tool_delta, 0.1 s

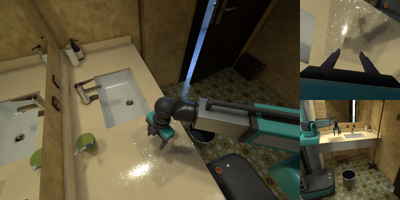R 30 664 250, -8 99 -6, 63 1 -78, 80. Camera 1523, 0 80 60, 100 0 0

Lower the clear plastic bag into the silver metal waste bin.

R529520506499508507500
